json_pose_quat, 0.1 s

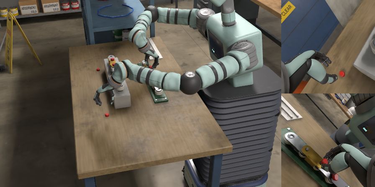R 428 -135 76, 16 -3 -99, -99 -1 -16, 10, tips 13 28 104, 20 53 105, 5 49 105. L 704 149 75, 0 0 -100, -97 25 0, 35, tips 13 -15 104, 20 -64 105, 5 -63 105. Base. Camera 771 1465 936, -15 -83 -53, -98 20 -4
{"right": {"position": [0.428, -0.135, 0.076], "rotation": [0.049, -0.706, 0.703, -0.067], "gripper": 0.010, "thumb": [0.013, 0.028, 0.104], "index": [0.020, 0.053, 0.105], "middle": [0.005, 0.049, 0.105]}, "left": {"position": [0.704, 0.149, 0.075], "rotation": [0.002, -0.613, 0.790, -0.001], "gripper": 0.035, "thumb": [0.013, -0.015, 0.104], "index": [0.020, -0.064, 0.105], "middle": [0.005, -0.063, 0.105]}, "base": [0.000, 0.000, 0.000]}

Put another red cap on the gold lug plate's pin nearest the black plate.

{"right": {"position": [0.428, -0.135, 0.073], "rotation": [0.039, -0.704, 0.706, -0.065], "gripper": 0.000, "thumb": [0.014, 0.040, 0.100], "index": [0.019, 0.045, 0.103], "middle": [0.005, 0.044, 0.103]}, "left": {"gripper": 0.036}}
